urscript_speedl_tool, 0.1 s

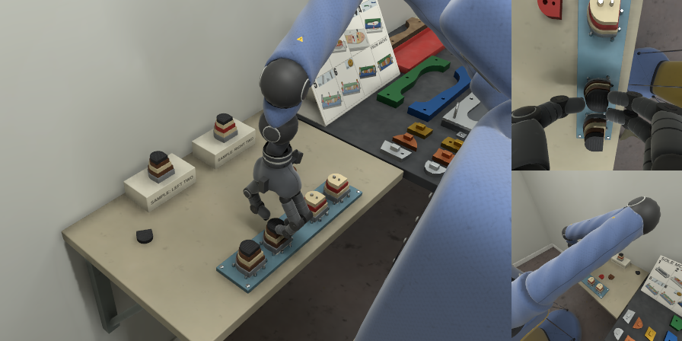R 52 894 921, 1 100 0, 75 -1 -66, 32, tips 0 -29 159, 15 26 160, -15 26 160. Base. Camera 967, 1 63 78, 100 -1 0

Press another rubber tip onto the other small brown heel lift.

speedl(in_tool([-0.065, -0.093, -0.035, 0.00, 0.00, -1.01]), a=5)
rq_move(192)
set_thumb([0.000, 0.000, 0.000])
set_index([0.000, 0.000, 0.000])
set_middle([0.000, 0.000, 0.000])
set_base([0.000, 0.000, 0.00])
